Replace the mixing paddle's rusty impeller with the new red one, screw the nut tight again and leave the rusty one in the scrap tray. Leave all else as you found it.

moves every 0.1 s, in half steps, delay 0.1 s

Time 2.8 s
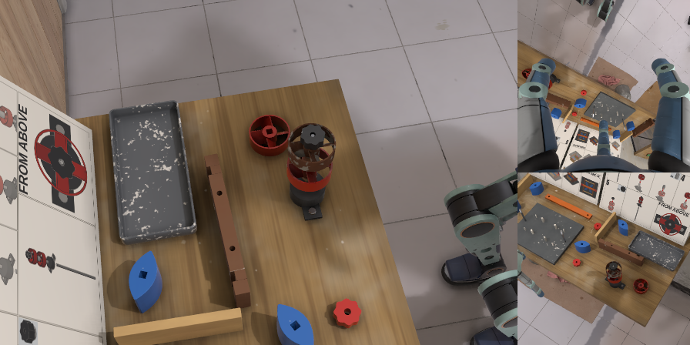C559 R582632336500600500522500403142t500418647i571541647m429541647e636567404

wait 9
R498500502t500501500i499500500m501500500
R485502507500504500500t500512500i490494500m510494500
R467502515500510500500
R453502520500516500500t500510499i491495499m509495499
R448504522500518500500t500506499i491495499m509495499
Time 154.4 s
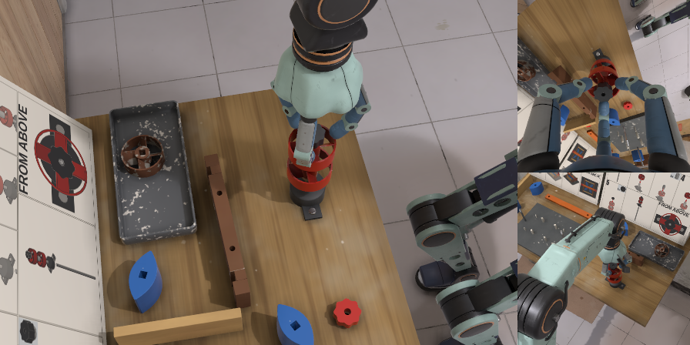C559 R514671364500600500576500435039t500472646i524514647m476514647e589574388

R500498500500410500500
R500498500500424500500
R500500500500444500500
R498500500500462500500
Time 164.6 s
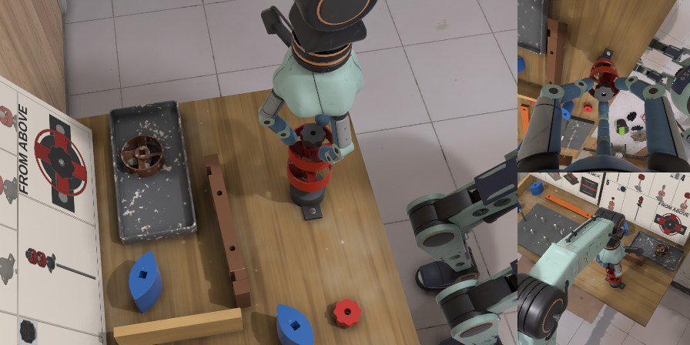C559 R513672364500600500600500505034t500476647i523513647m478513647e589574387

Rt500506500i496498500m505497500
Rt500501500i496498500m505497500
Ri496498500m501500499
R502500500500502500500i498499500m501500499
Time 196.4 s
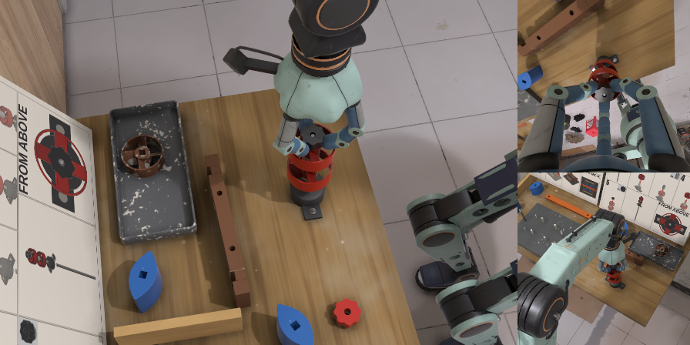C559 R513673364500600500571500571021t500482645i517508646m484510645e589574387

hold
Rt500520489i471485480m525486483
Rt500504499i494497498m505498498
Rt500498500i501500500m499501500
Rt500497500i503502500m497502500
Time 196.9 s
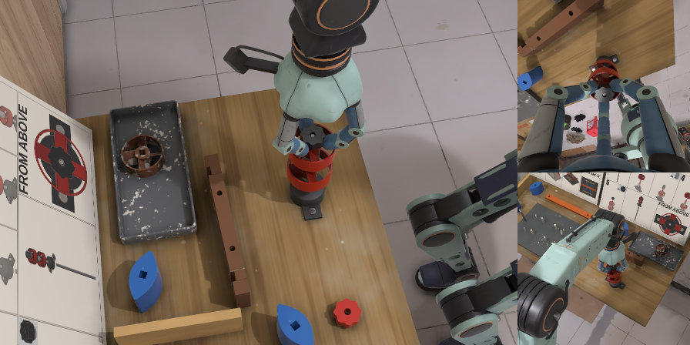C559 R513673364500600500571500571022t500481646i518509647m484510646e589574387

Rt500494500i506504500m495503500
Rt500493500i506505499m494504500
Rt500495500i504503500m495502501
Rt500498500
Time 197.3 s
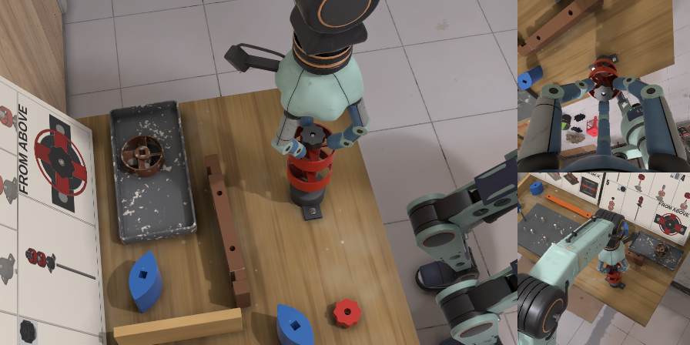C559 R513672364500600500571500571035t500474646i523512647m479513646e589574387

R500500500500494500500
R500500500500480500500
R500500500500462500500
R500500500500444500500i499500500
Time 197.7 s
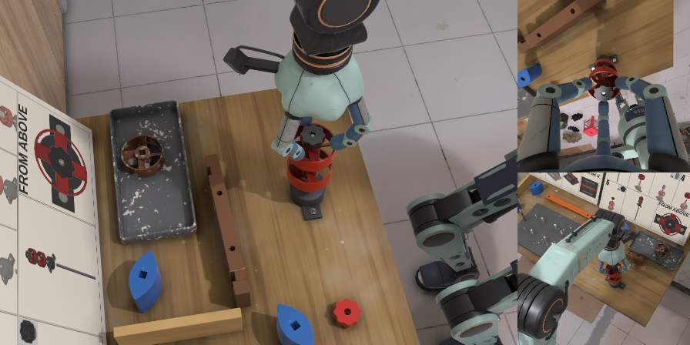C559 R513672364500600500566500575040t500472646i525514647m476514647e589574387

R500500500500426500500
R500500500500408500500
R500500500500396500500
R500500500500392500500
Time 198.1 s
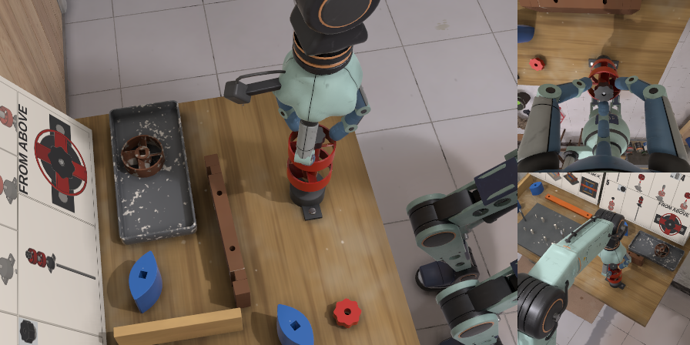C559 R513672364500600500517500598039t500472646i524514647m476514647e589574387

R500500500500390498500
R500500500500392498500
R500500498498392500500
R500500498498392500500
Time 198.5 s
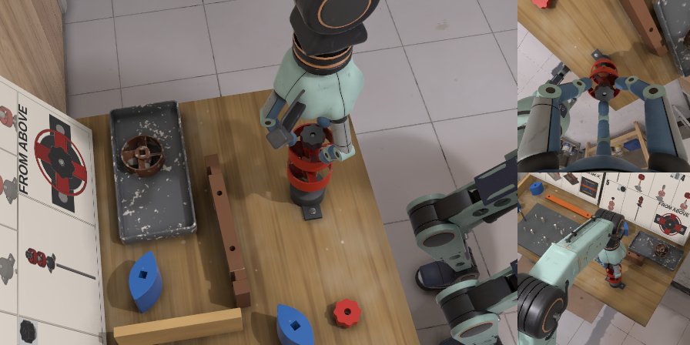C559 R513672364500600501440500580039t500472646i524514647m476514647e589574387

R500500500500392500500
R498500502500392500500
R498500500500398500500
R500500500500410500500
